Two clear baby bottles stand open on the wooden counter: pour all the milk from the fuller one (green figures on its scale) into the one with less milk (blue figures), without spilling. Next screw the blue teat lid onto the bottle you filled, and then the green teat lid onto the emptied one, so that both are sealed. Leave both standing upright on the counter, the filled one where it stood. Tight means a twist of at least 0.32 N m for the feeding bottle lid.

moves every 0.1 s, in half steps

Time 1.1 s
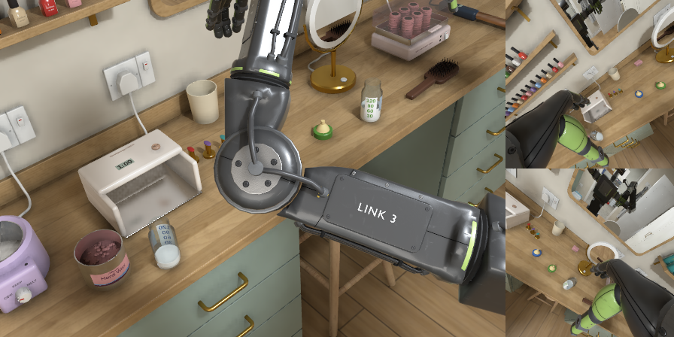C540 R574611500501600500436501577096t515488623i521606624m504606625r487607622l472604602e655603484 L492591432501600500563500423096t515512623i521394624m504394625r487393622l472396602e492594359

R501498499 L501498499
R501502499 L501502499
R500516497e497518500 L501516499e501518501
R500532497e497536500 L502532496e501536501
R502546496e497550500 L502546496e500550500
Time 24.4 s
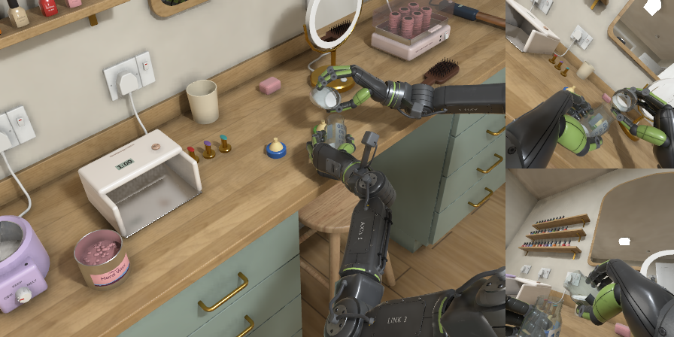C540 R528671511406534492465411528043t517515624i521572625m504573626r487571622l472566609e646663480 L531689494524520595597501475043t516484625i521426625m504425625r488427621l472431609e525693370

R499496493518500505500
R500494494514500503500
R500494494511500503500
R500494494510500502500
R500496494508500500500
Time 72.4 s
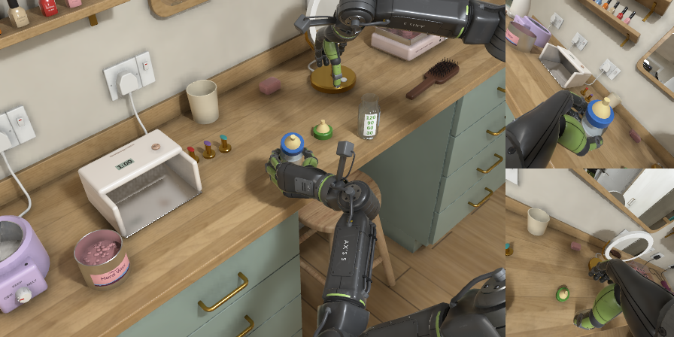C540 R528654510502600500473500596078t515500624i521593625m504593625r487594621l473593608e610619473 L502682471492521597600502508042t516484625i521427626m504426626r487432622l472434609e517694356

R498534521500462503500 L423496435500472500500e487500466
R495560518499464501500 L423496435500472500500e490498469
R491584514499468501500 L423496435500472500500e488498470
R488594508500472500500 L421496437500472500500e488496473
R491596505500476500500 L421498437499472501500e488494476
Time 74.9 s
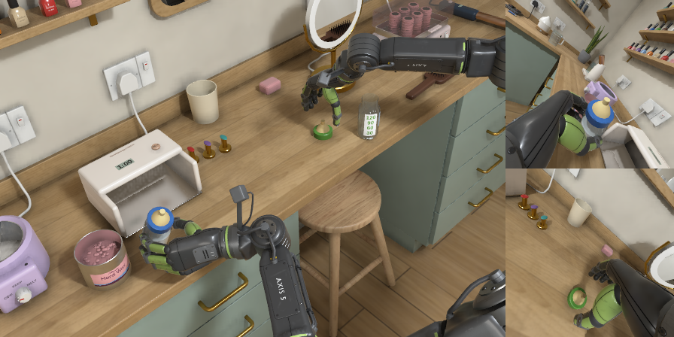C540 R524686516501600500435500576078t515500624i521593625m504593625r487594621l473593608e616638478 L439682422428521566568503574042t516484625i520427626m504426626r488432621l472434609e508689338

R501498499500498500500 L503500500493500493500
L503502500488500484500
L501500501484498477500
L501502501481498471500
L500504503480500470500
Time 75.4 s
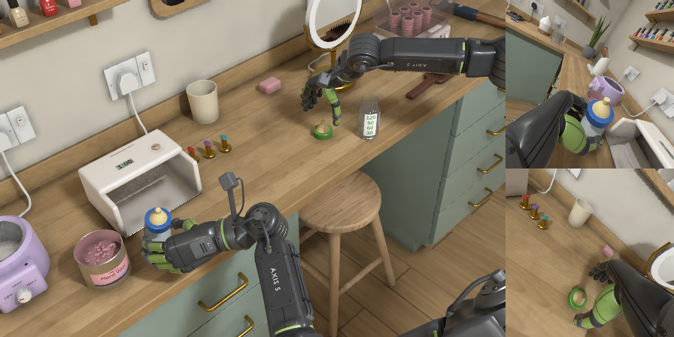C540 R524686515501600500434501575078t515500624i521593625m504593625r487594621l473593608e616638478 L439684422432540562567500574042t516484625i520427626m504426626r488432621l472434609e507687342

L500506503480500470500e485478528
L501504501484500474500
L501506501486500480500
L501512501492500488500
L501516499t503458486
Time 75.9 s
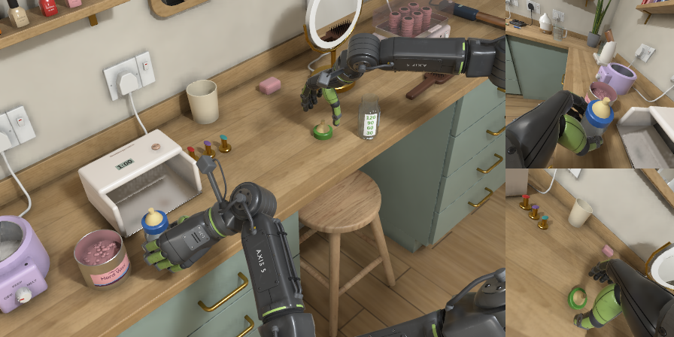C540 R524686515501600500434501575078t515500624i521593625m504593625r487594621l473593608e616638478 L439688422443561555567497574042t516484625i520427626m504426626r488432621l472434609e504683347

L503510497
hold
hold
Rt500505500i500495500m500496500r500495500l500498501 L503504500t500467492i500518496m500510497r501505498
Rt500510501i500495501m500498500 Lt500488498i500506499m500504499r500502500
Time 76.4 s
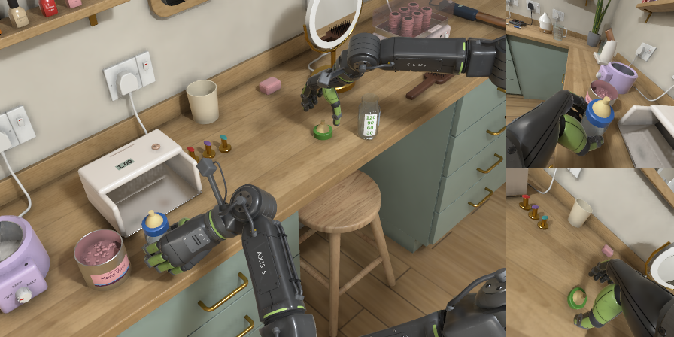C540 R524686515501600500434500575076t515501624i521592625m504592625r487593621l473592608e616638478 L439689422442561555567497574043t518484625i521427626m504426626r488432621l472434609e505684347

Rt500504500i500496500m500497500 Lt500501500i500499500m500499500r500499500l500499500
Rt500510500i500495500m500497500 Lt500503500i499497500m500497500r500496500l500496500
Rt500498500i500500499m500498500 Lt500504500i499495500m500495500r500494500l500494500
Lt499511499i500485499m500485499r500486501l499478500
Ri500502500 Lt498517499i500479499m500481499r500479501l499475498
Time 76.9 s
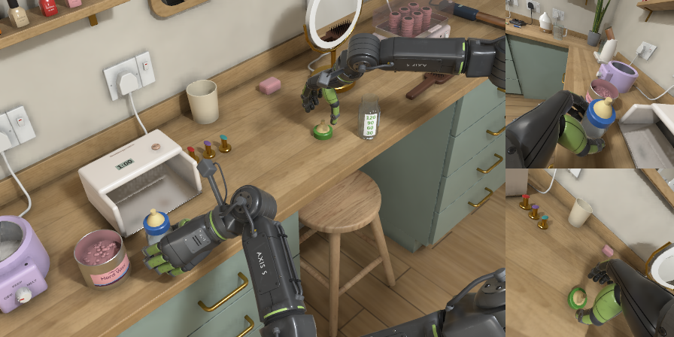C540 R524686515501600500434501575066t515507625i521588625m504588625r487589621l473591609e616638478 L439689422443561555567497574058t517492625i520419626m504418626r488424621l471423611e505684347

Lt498512499i500485499r500480500l500483497
Lt499505500l502492497
Lt499500500l501496498
Lt499499500
Li501500500
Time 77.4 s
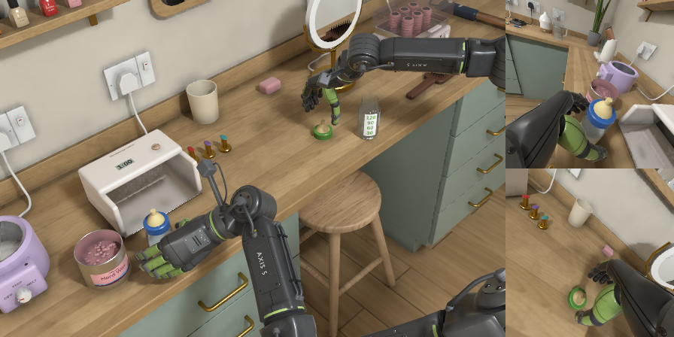C540 R524686515501600500434501575068t515505625i521588625m504588625r487589621l473591609e616638478 L439689422443561555567497574083t515503624i520404625m504404625r488405622l472404606e505684347

L503494497t500499500l500501501
L516482488
L532468475l501500500
L555460473501504501500l500499500
L573460481503508503500e502504473
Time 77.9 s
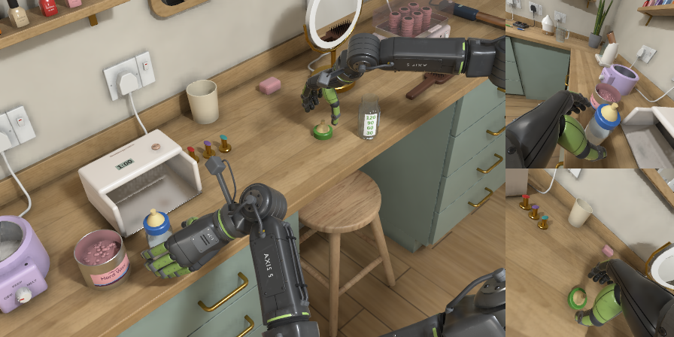C540 R524686515501600500434501575068t515505625i521588625m504588625r487589621l473591609e616638478 L446684418443561555568496573083t515502624i521404625m504404625r488404621l472404606e505685343

L586474504506514503500e508510485
R503498500 L594490530508520503500e516518499
L593506547508522503500e522524512
L590510552508522503500e524522516
L590510555508522503500e525522521
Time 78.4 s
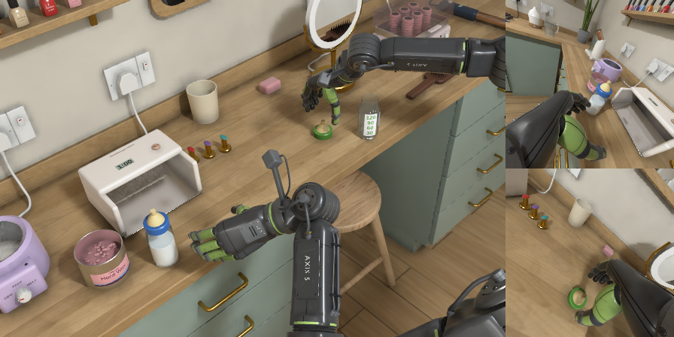C540 R524686516501600500434501575068t515505625i521588625m504588625r487589621l473591609e616637478 L469682426452555568579494561083t515502624i521404625m504404625r488404621l472405607e509689342

L590510555508524503500e526522519
L589510554508524503500e528522521
L589510554511522503500e528522521
L588512552511522503500e526520522
L586512553508524503500e526518522
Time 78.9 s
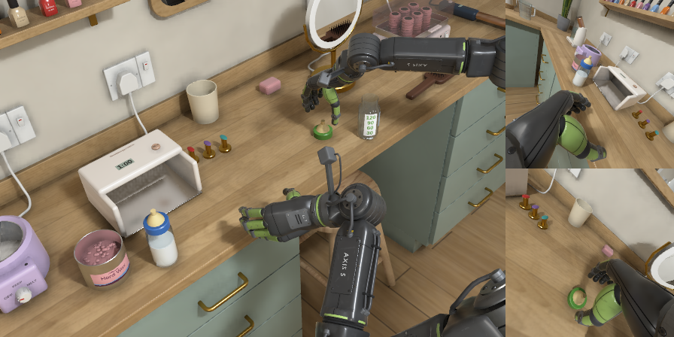C540 R525686516501600500434501575068t515505625i521588625m504588625r487589621l473591609e616638477 L493685441466547581590492543083t515502624i521404625m504404625r488404621l472405607e516695348

L585512555508524503500e528516523
L585510558510524505500e528512526
L583508562511526503500e526510528
L577504567511528503500e523506530
L573500571511530503500e517502533
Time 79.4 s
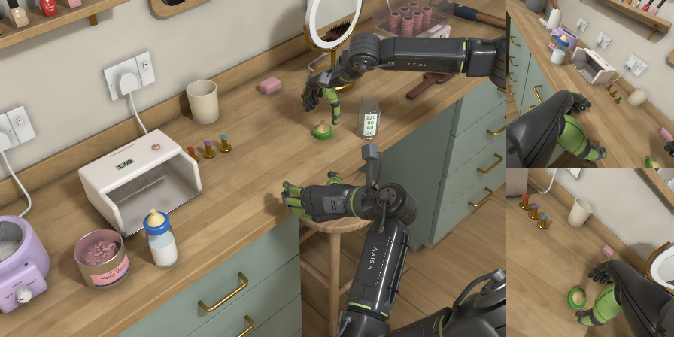C540 R525686516501600500434500575068t515505625i521588625m504588625r487589621l473591609e616637478 L514688456482540590597493523083t515502624i521404625m504404625r488404621l472405607e524698356

L567496574513530505500e512496536
L566492576513530505500e512492539
L564492577513530505500e512490541
L563492578513530505500e512488541
L563492578511530503500e511486544
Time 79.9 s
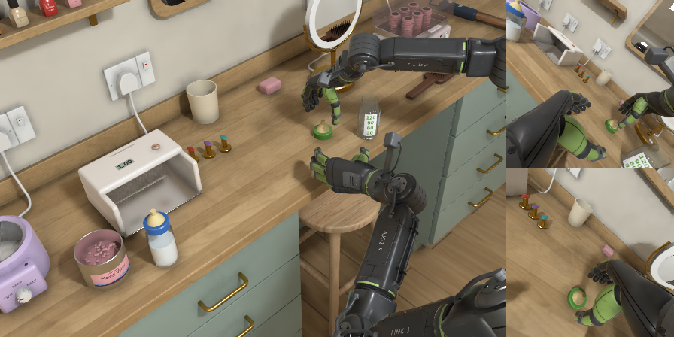C540 R525686516501600500434501575068t515505625i521588625m504588625r487589621l473591609e616637478 L534687479509528596600496492083t515502624i521404625m504404625r488404621l472405607e527696366

L560492573511530503500e513484543
L555494567511526503500e513484540
L542494551508520503500
L530494538507516502500
L515494519
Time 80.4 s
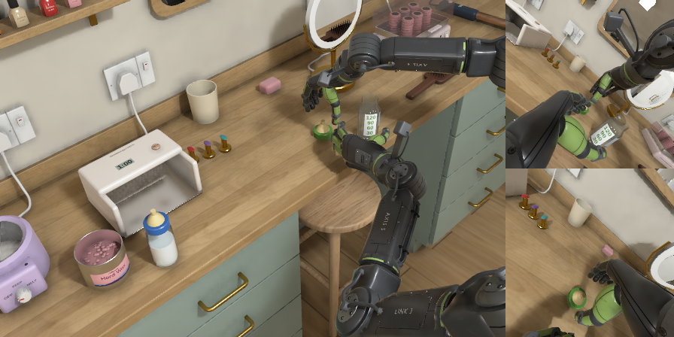C540 R525686516501600500434500575068t515505625i521588625m504588625r487589621l473591609e616637478 L548686496529521594596500471083t515502624i521404625m504404625r488404621l472405607e531693376

hold
hold
hold
hold
hold
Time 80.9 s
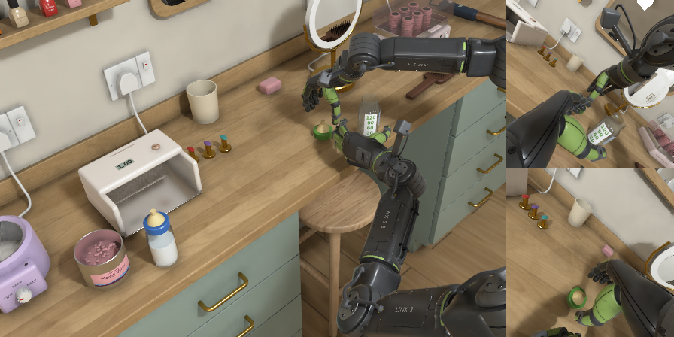C540 R525686516501600500434500575068t515505625i521588625m504588625r487589621l473591609e616637478 L549685496530520593595500470083t515502624i521404625m504404625r488404621l472405607e531693376

hold
L500498497
R499496496 L497498494
hold
L497498497
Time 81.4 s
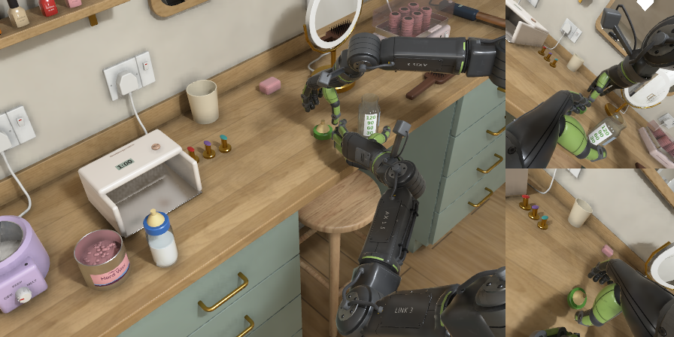C540 R524686516501600500434501575068t515505625i521588625m504588625r487589621l473591609e616637477 L548685496529520593595501470083t515502624i521404625m504404625r488404621l472405607e531693376

R500498497
hold
Ri500499500 L503498500t500494500i500506500m500505500r500505500l500503501
L508502517
L513508540m500505500
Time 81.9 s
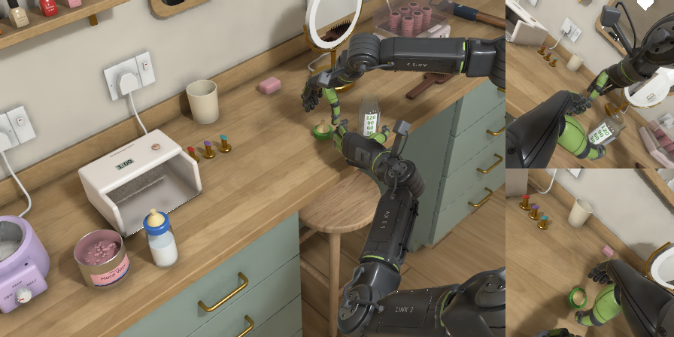C540 R524686515501600500434500575068t515505625i521588625m504588625r487589621l473591609e616637477 L549686498530520593595500470074t515497624i521409625m504408625r488408621l473410609e532693377

L517510553t500494500i500503500m500502500e523476547
R501500499 L518510557t500499500i500501500e514462553
R500514497500504500500 L516508549t500501500e508460550
R500530497500508500500 L513506537i500499500e507464540
R500542494500508500500 L507502519e504478524
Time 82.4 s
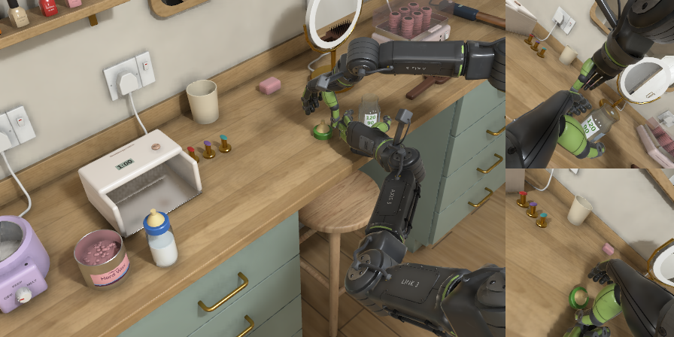C540 R524690516501600500436501577067t515507625i521588625m504588625r487589621l473591609e615639477 L553689511530520593595500470070t515496624i521411625m504410625r488409621l473411609e536685389

R500542497500508500500
R500538497500508500500
R500530497500506500500
R500516497501504501500
hold
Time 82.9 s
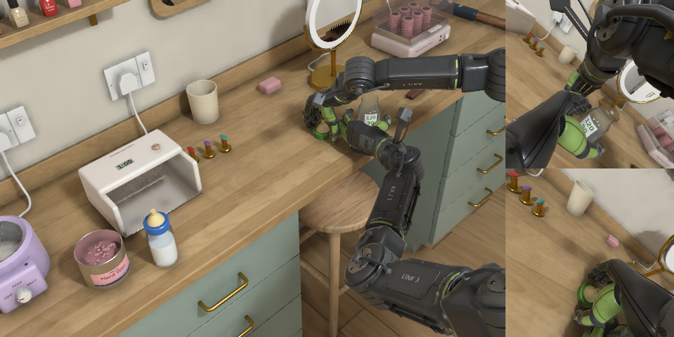C540 R524699516501600500441501581068t515505625i521588625m504588625r487589621l473591609e614643476 L553689512529520593595500470070t515496624i521411625m504410625r488409621l473411609e536684390

R500498497500500500500
hold
hold
Rt500504500i500495500m500495500r500495500l500496501 Lt500494500i500506500m500505500r500505500l499502500
Rl500495501 Ll499503500
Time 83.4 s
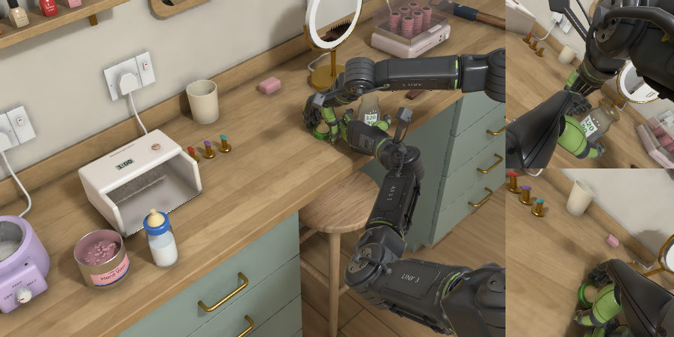C540 R524699516501600500441501581068t515505625i521587625m504588625r487589621l473591609e614643476 L553689512529520593595500470070t515496624i521411625m504410625r488410621l473411609e536684390

Rt500504500i500495500m500495500r500495500l500495500 Lt500494500i500506500m500505500r500505500l500502500
Rt500504500i500495500m500495500r500495500l500496500 Lt500495500i500506500m500505500r500505500l500499499
Rt500504500i500495500m500495500r500495500l500496500 Lt500496500i500505500m500505500r499505500l499497498
Rt500504500i500495500m500495500r500495500l500496500 Lt500496500i500505500m500505500r499505500l499496498
Rt500504500i500495500m500495500r500495500l500496500 Lt500496500i500505500m500505500r500505500l499492498
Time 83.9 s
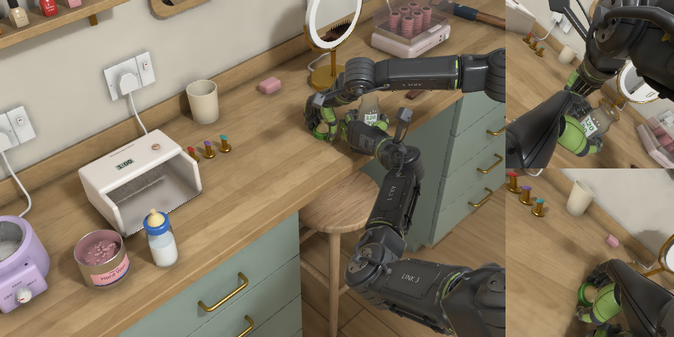C540 R524699516501600500441501581051t515513625i521578625m504579625r488579621l473581609e614643476 L553689512529520593595500470051t515486624i521422625m504420625r487419621l473418611e536684390

Rt500504500i500495500m500495500r500495500l500496500 Lt500496500i500505500m500505500r500505500l499492498
Rt500504500i500495500m500495500r500495500l500496500 Lt500501500i499500500m500505500r500505500
Rt500504500i500495500m500495500r500495500l500496500 Li500499500m500505500r500505500
Rt499500500i500495500m500500499r500495500l500496500 Lt500494500i500503500m500501500r500505500
Rt500505499i500498499m500498499r500494500l500493500 Lt501478497i500511499m500503499
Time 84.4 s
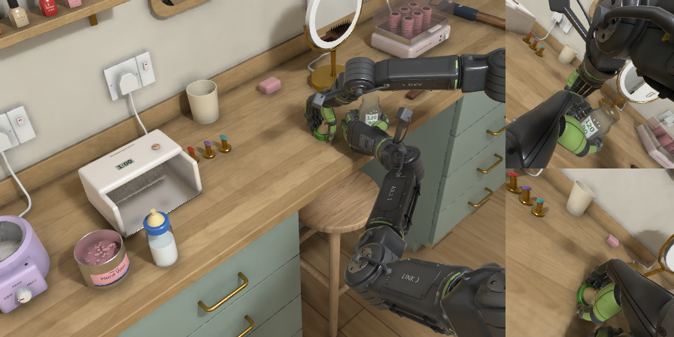C540 R524699516501600500441501581043t515515625i521571626m504574626r488571621l473575609e614643476 L553689512529520593595501470047t515487624i521424625m504425626r487426622l472410609e536684390

Rt501520496i500492498m500494498 Lt502465491i499517496m500506497r500504499l500501500
Rt503534491i500486496m500491498 Lt503462489i499519495m500509497r501506499
R500494497t503537489i500481495m500488497 Lt502463488i500521495m500511497l500502500
R503474497500498500500r500495499 Ll500502501
R506448495500496500500t503535489i499479494m501486496l500498500 Ll500503501
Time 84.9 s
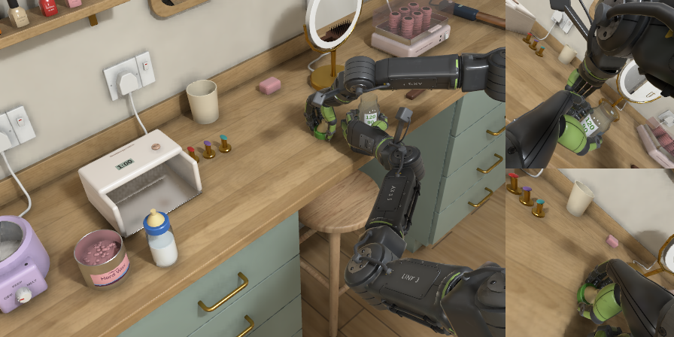C540 R524697516501600500441501581039t516519624i521571625m503574625r487567622l473569609e614643476 L553689512530520593595501470042t516482624i521425625m504425625r488426622l472412609e536684390

R509422492500494500500r501495498 Ll500502500
R510404493500490500500t502536488r501495499 Ll500499500
R517396495500486500500 Ll500499500
R530400497500484500500
R552420500500478500500 Lt501464488l501500500
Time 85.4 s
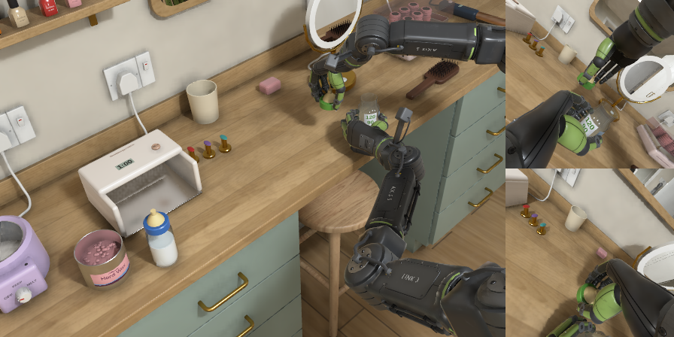C540 R528676515500600500434500575039t517519624i521571625m504574625r488566622l473568609e621631480 L553689512530520593595501470042t516482624i521425625m504425625r488426622l472413610e536684390

R569440506500470500500
R580466512500468500500
R580484512500468500500 Lt500464489l500499500
R568496510499474499500 L499496499
R548496507499480499500
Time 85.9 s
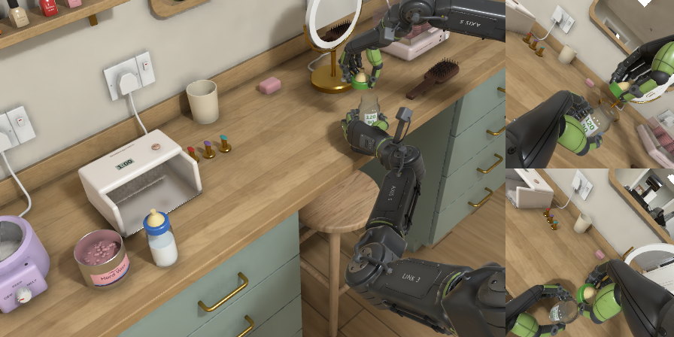C540 R548665518500600500416500554039t517519624i521571625m504574625r488566622l473568609e642630485 L553689512530520593595501470042t516482624i521425625m504425625r488426622l473412610e536684390

R525496501500488500500
hold
R500498497
hold
hold
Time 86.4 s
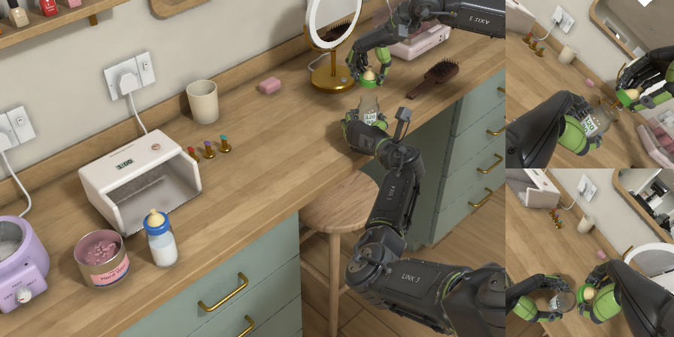C540 R552665518500600500413500549039t517519624i521571625m504574625r488566622l473568609e645631485 L553689512529520593595500470042t516482624i521425625m504425625r488426622l473412610e536684390

Rt500536488r500495498
R500498494
R503506477503500506500
R508514459505500511500
R510520463505500514500
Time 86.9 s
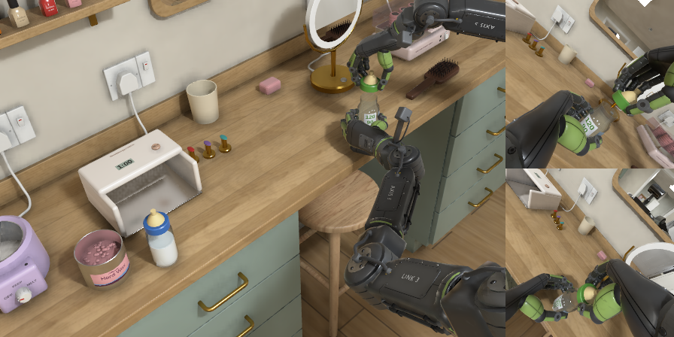C540 R552667514496600502413496549039t516519624i521570625m504574625r487565621l473568609e650633485 L553689512530520593595500470042t516482624i521425625m504425625r488426622l473412610e536684390

R506518478505500514500
R505518487508500517500
R504512493509500519500
R504510496507500513500
R502508496
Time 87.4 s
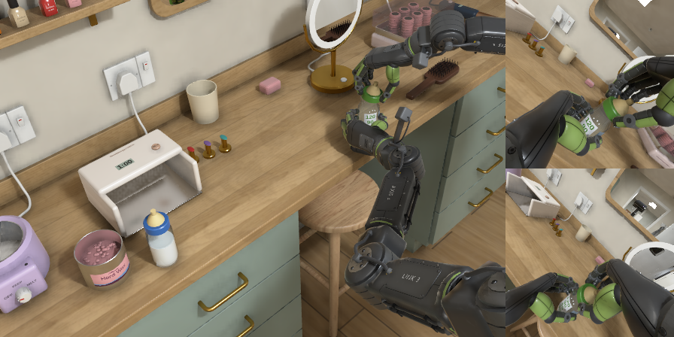C540 R553672512482598509415480548039t516519624i521570625m504574625r487565621l473568609e659638485 L553689512530520593595500470042t516482624i521425625m504425625r488426622l473412610e536684390

R496504498501500501500
R490500501
R489500502
R489498502499500499500
R490498504495500489500
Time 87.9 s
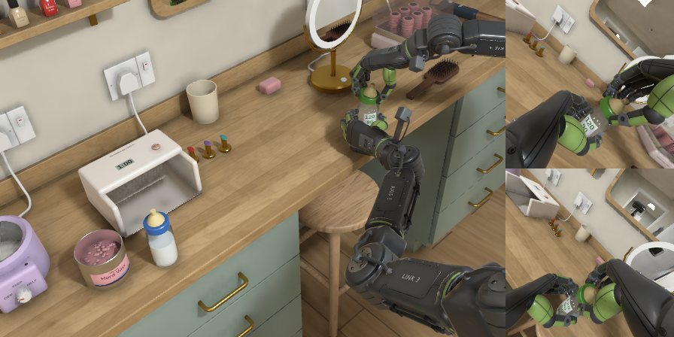C540 R551673513482598508415480548039t516518624i521570625m504573625r487565621l473568609e657638485 L553689512529520593595500470042t516482624i521424626m504425625r488426622l473412610e536684390

R490498504488500478500
R490500501485500473500
R493502498485500473500 Lt499464488i499523494m501512497r500507498
R497502497491500481500
R502504496
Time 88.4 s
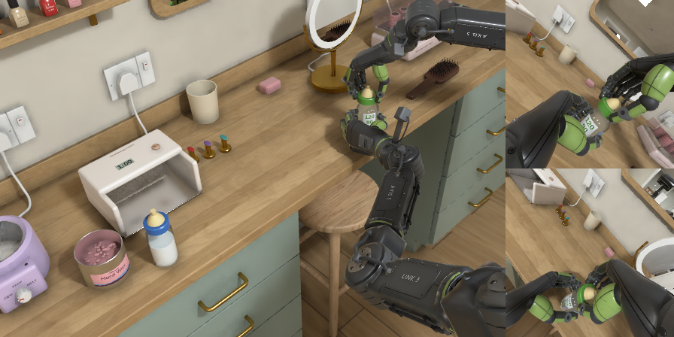C540 R550674513501600497413502549039t516518624i521570625m504573625r487565621l473568609e645634485 L553689512529520593595500470042t516482624i521424626m504425625r487426622l473412610e536684390

R504506496
R503508497
hold
hold
R499506499500512500500
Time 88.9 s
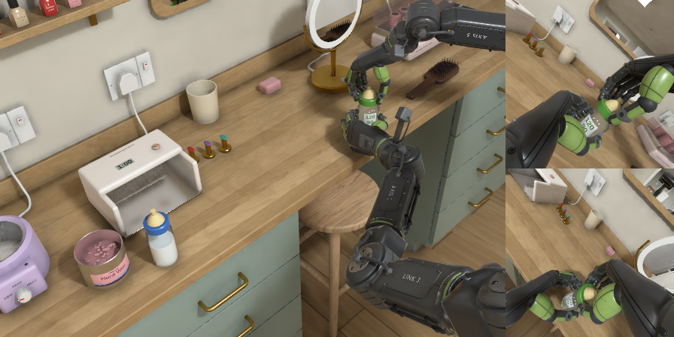C540 R551675513502600497413503549039t516518624i521570625m504573625r487565621l473568609e645635485 L553689512529520593595500470042t515482624i521425625m504425626r487425622l473412610e536684390

R500506500501528499500
R500506500501546499500
R499506501501562499500
R499506501501574499500
R499506501503580497500
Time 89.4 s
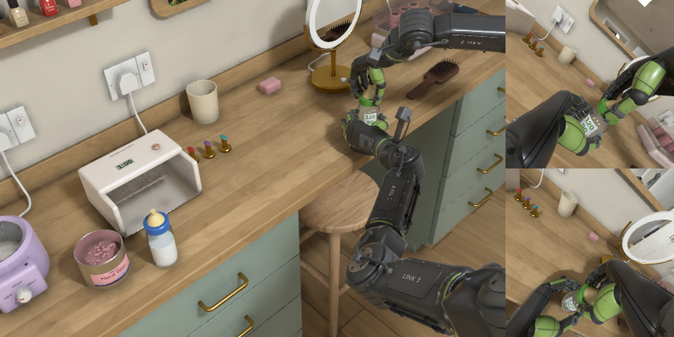C540 R550675514501600497443503582039t515518624i521569625m504573625r487565621l473568609e641632485 L553689512530520593595501470042t515482624i521425625m504425626r487425622l473412610e536683390

R499506501503584497500
R500506503503584497500
R503506503503584497500
R503506503503584497500i499481494r501496499
R503506500503586497500
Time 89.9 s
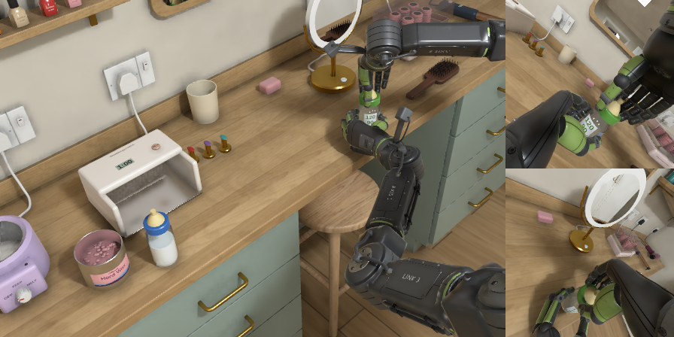C540 R550675516501600498516501599039t515518624i521569625m504573625r487565621l473568609e623630481 L553689512530520593595500470042t514482624i521425625m504425626r487425622l473412610e536683391

R503506500503582497500
R503506500503570497500
R504506499503556497500
R503506497503532497500
R502506496501512499500
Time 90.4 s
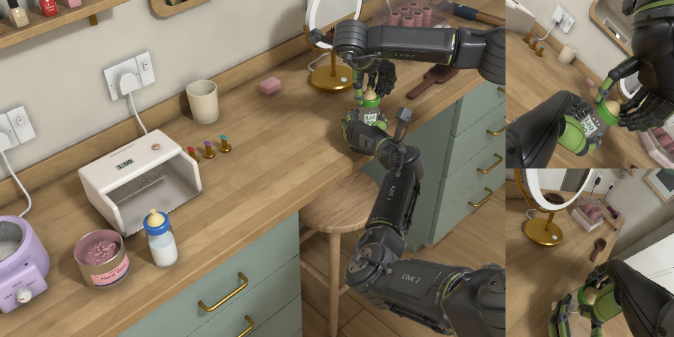C540 R551675517502600500564499576039t514518624i521569625m504573625r487566621l473568609e607630473 L553689512530520593595500470042t514482624i521425625m504425626r487425622l473412610e536684391

hold
hold
R500504497t501520496i499490498m500494499r501498499
R500502497500498500500t500501500i500499500m500499500r500499500
R500502497500486500500t500498500i500502500m500502500r500502500l500502500
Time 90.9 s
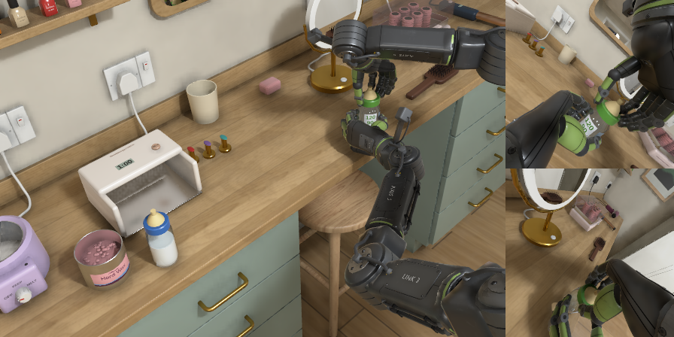C540 R551675517502600500566499575041t514517624i521570625m504574626r487566621l473568609e607630473 L553689512530520593595500470042t514483624i521425625m504425626r487425622l473412610e536684390

R499502496499470499500t500496500i500504500m500504500r500504500l500505500
R497502497497442500500t500491500i500511500m500510500r500514500l500516500e559508530
R496498496496416501500t500485499i500520499m500516499r500520500l499521499 Lt503464489i499521495m501511497r501506499
R499496493496406501500t501491500i500514500m500511500r500517500l500516499
R499494490497402500500m500504500
